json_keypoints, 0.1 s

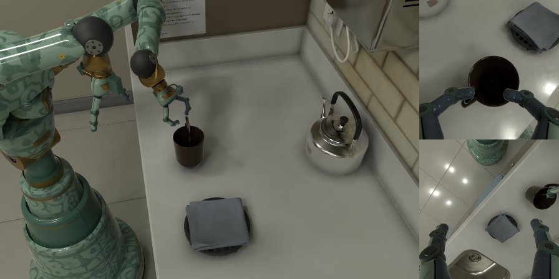R 413 -7 321, 0 0 -100, 0 100 0, 83, tips 0 -50 96, 0 49 97. L 435 194 150, 61 2 -79, -5 -100 -7, 26, tips 0 19 85, 0 -18 85. Camera 898 -394 868, -37 57 -73, 84 54 0
{"right": {"points": [412.9, -6.4, 440.8, 412.7, -58.3, 320.9, 412.6, 44.9, 320.7], "thumb": [0.0, -49.5, 96.4], "index": [0.0, 49.0, 96.9]}, "left": {"points": [361.9, 191.3, 244.7, 434.1, 170.9, 148.3, 436.3, 217.1, 151.3], "thumb": [0.0, 18.8, 84.6], "index": [0.0, -18.5, 84.8]}}

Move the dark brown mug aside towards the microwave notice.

{"right": {"points": [412.8, -6.0, 440.9, 412.6, -58.0, 321.0, 412.6, 45.2, 320.7]}, "left": {"points": [370.7, 201.0, 256.8, 427.4, 173.4, 152.1, 434.4, 219.0, 154.1], "thumb": [0.0, 19.2, 84.3], "index": [0.0, -18.9, 84.7]}}
